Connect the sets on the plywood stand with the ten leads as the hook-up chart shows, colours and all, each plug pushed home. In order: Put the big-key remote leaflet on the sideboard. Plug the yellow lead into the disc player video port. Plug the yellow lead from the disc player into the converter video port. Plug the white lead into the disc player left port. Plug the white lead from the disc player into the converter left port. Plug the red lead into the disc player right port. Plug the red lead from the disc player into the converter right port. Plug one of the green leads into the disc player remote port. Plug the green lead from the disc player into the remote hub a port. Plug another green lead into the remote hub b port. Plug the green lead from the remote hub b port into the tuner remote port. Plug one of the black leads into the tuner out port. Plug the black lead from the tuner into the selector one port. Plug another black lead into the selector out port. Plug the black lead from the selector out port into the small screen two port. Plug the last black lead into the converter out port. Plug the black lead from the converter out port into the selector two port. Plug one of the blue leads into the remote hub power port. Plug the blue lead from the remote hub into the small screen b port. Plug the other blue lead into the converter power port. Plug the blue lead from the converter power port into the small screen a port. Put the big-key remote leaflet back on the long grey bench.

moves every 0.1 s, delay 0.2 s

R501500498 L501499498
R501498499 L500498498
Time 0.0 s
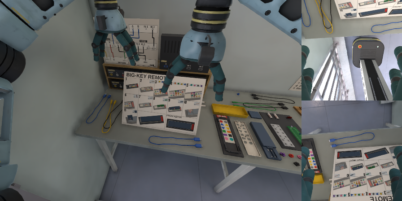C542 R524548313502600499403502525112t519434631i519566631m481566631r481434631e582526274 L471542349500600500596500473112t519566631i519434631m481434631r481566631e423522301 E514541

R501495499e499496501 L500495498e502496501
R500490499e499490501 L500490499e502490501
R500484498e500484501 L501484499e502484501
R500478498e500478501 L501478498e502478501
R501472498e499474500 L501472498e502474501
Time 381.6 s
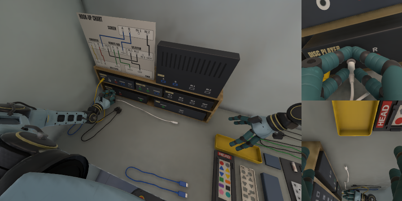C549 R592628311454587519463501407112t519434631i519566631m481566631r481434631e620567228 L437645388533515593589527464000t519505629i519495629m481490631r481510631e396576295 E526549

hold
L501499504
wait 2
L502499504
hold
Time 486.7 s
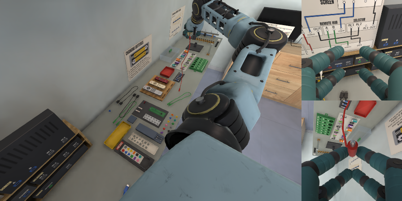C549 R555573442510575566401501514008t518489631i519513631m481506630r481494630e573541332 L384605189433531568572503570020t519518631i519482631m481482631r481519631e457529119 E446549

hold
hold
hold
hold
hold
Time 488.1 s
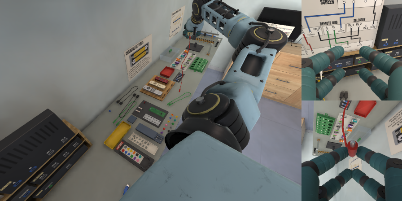C549 R555573442510575566401501514008t518489631i519513631m481506630r481494630e573541332 L384605189433531568572503570020t519518631i519482631m481482631r481519631e457529119 E446549

R495492495501499500500
R490484491501498500500
R484471483502496500500
R479462477502494500500
R476457472503492499500t500505499i500490496r500507497
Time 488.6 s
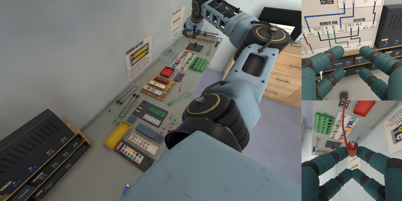C549 R553569440509574566401501513008t518489631i519513631m481506630r481494630e574539330 L384605189433531567572503570020t519518631i519482631m481482631r481519631e457529118 E446549

R475458470503492499500t500506498i500489495m500492496r500508496
R474464468503492500500t500507497i500487494m500490495r500510495
R474470468502491500500t500508497i500486494m500489495r500512495
R473479468501490500500t500509496i500485493m500487494r500513494
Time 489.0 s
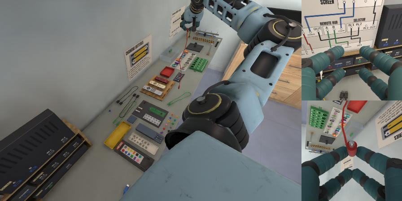C549 R546557433505572569400501506007t518489631i519512631m481506630r481494630e577536327 L384605189433531567572503570020t519518631i519482631m481482631r481519631e457529119 E446549

R472485468501489500500t500510496i500484493m500486493r500514493
R470489466500488500500
R469492464500487500500
R468493462500487500500
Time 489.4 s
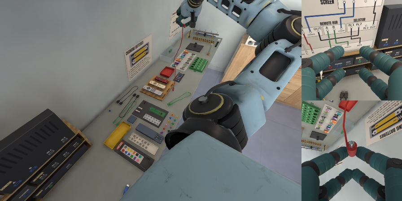C549 R537550423498571571400502495007t518489631i519512631m481506630r481495630e581533322 L384605189433531567572503570020t519518631i519482631m481482631r481519631e457529119 E446549

R467495461499486501500
R465496461499486501500
R464496461499486500500
R463495460500486500500
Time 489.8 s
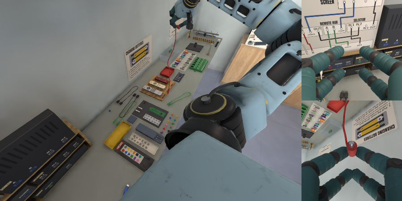C549 R527548411488570570402502481006t518489631i519512631m481506630r481495630e584532317 L384605189433531567572503570020t519518631i519482631m481482631r481519631e457529119 E446549

R463494458500486500500
R463495457499486500500
R464496457499486500500
R465498457499486500500
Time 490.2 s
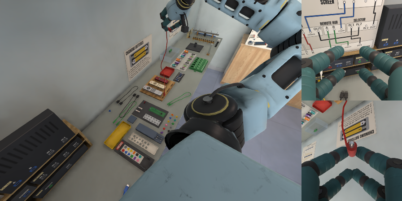C549 R513547396477570567406502465006t518489631i519512631m481506630r481495630e586532314 L384605189433531567572503570020t519518631i519482631m481482631r481519631e457529119 E446549

R465499458499486501500
R465498458499486501500
R465498458499486500500
R465499458499485500500
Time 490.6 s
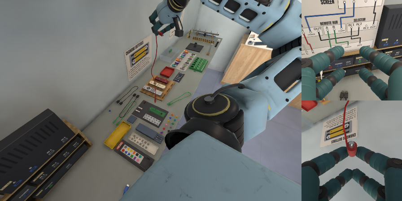C549 R504546384468571563412502453006t518489631i519512631m481506630r481495630e586533314 L384605189433531568572503570020t519518631i519482631m481482631r481519631e457529119 E446549

R465500458499485500500
R466500458499485500500
R468500460499486499500
R477500471
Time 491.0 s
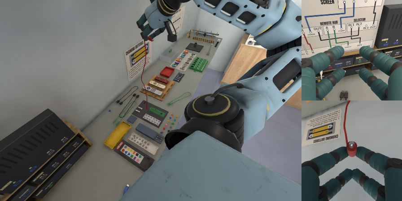C549 R493546370459571557420502440006t518489631i519512631m481506630r481495630e585534316 L384605189433531568572503570020t519518631i519482631m481482631r481519631e457529119 E446549

R487500484500494500500
hold
Rt500507497i500489495m500491495r500509495
Rt500505499i500493498m500495498r500505498
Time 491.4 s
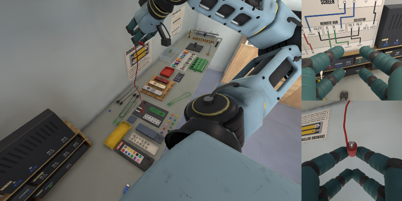C549 R486546361454572553426502433006t518489631i519512631m481506630r481495630e583535320 L384605189433531568572503570020t519518631i519482631m481482631r481519631e457529119 E446549

hold
hold
Rt500505498i500492497
hold
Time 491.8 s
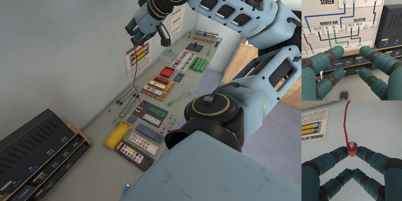C549 R485546361454572552427502432008t518489631i519513631m481507630r481494631e583535320 L384605189433531568572503570020t519518631i519482631m481482631r481519631e457529119 E446549

R500500500
hold
hold
hold
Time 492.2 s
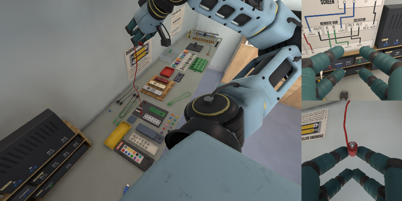C549 R485546361454572552427502432008t518489631i519513631m481507630r481494631e583535320 L384605189433531568572503570020t519518631i519482631m481482631r481519631e457529119 E446549

Re499504503
Re496513510
Re493521516
R500500500e491525518
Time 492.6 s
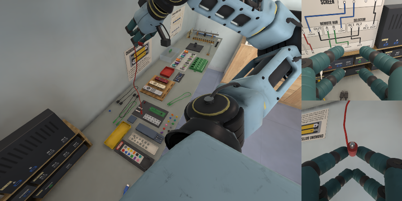C549 R485546361454572552427502432008t518489631i519513631m481507630r481494631e583535320 L384605189433531568572503570020t519518631i519482631m481482631r481519631e457529119 E446549

Re490524518
R498500497500499500500e488521517
R489500487500495499500
R479501475499491499500 L500500499
